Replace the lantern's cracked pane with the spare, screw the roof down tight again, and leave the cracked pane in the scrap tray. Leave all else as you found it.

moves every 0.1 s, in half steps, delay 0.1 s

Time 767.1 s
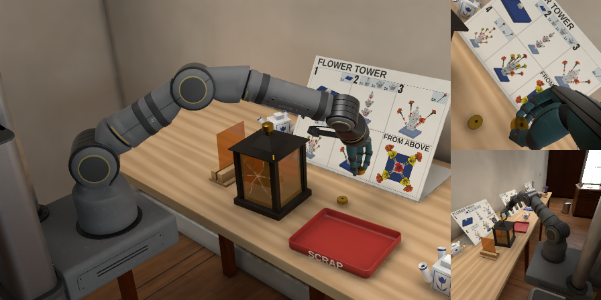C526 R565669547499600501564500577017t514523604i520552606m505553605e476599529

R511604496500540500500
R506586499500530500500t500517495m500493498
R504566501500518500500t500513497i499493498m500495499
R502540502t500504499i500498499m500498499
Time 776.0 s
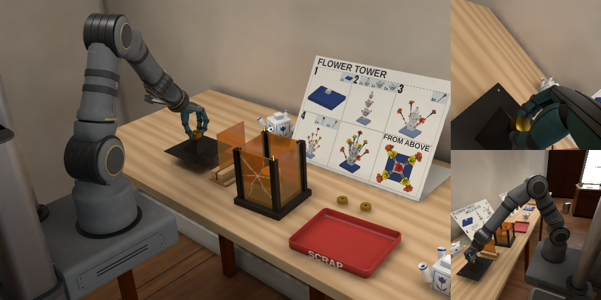C526 R463674628502600497574500568020t513520604i520552605m506555605e432574553

R506540499t501505499i499497499m500497499
Rt500499500i500501500m500501500
Ri500502500
Rt500499500i500502500m500503500
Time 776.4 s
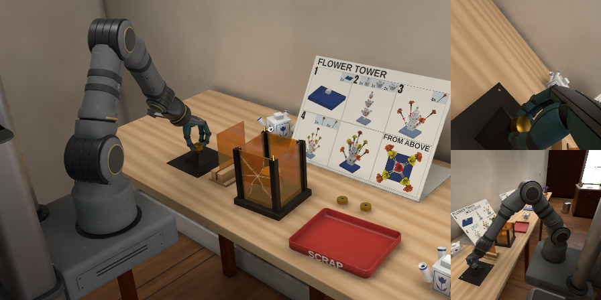C526 R463682628503600498574500567022t513519604i520553606m506555605e432578558

Rt500499500i500503500m500503500
R502500498t500496500i500507500m500506500
Rt500490499i500513499m500510500
Rt500490500i500513500m500511500
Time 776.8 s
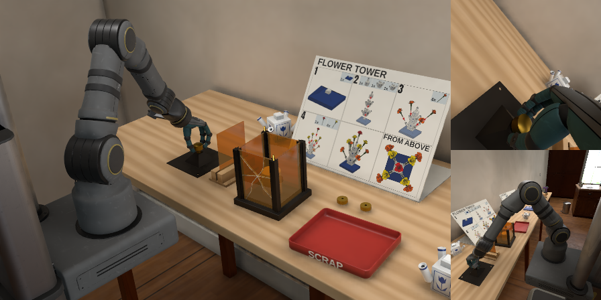C526 R464683628503600497574500567029t513516605i520557606m506559605e432578559

Rt500494500i500509500
Rt500499500
hold
hold
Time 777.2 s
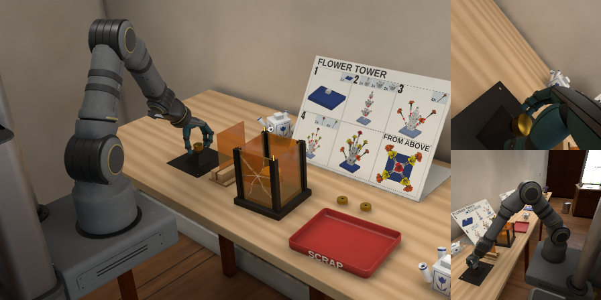C526 R464683628503600497574500567048t513509604i520570605m506570605e432578559

hold
R502472498t500506500i500495500m500495500
R502442498i500489500m500489500
R505406491502498500500t500506500m500493500
R512386478500496502500t500504500i500494500m500495500
R525380455500496502500t500504500m500497500
